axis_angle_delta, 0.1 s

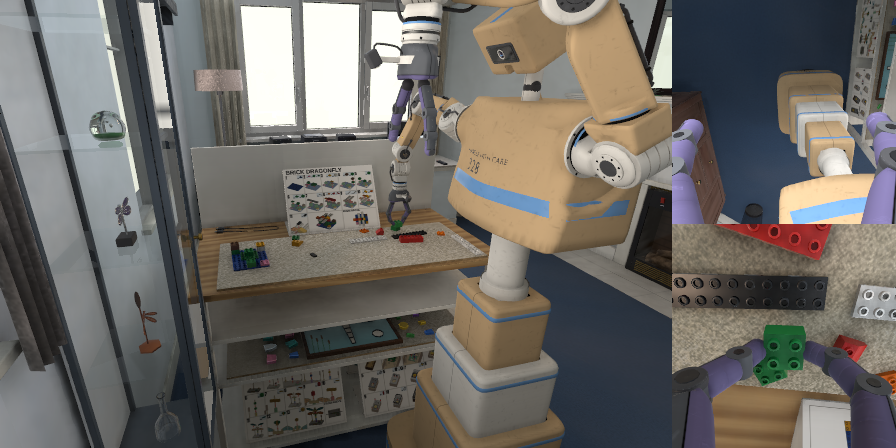R 48 -644 66, 0 0 -100, 100 8 0, 25, tips 0 -21 145, 0 20 146. L 398 182 544, 4 0 -100, 0 -100 0, 126, tips 0 75 146, 0 -74 147. Base. Camera 680 791 641, -23 -91 -35, -97 24 -1

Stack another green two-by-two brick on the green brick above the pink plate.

right position: 5.0 2.4 0.0; rotation: 0.83 -0.17 -0.53 0.4; gripper: 1.0; thumb: 0.0 2.5 -1.1; index: 0.0 -3.5 -1.8
left position: 0.0 0.0 0.0
base: 0.0 0.0 0.0
